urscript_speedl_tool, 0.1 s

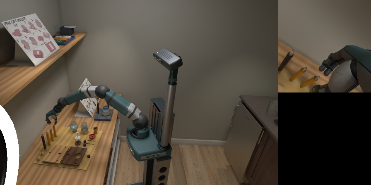R -656 1022 1353, 0 100 0, -97 0 23, 32, tips 15 23 124, 24 70 126, 6 70 125. Base. Camera 1252, 2 47 88, 100 -4 0

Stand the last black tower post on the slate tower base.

speedl(in_tool([0.207, 0.094, 0.018, 0.02, -0.01, -0.32]), a=5)
rq_move(168)
set_thumb([0.000, 0.000, 0.000])
set_index([0.000, 0.000, 0.000])
set_middle([0.000, 0.000, 0.000])
set_base([0.000, 0.000, 0.00])
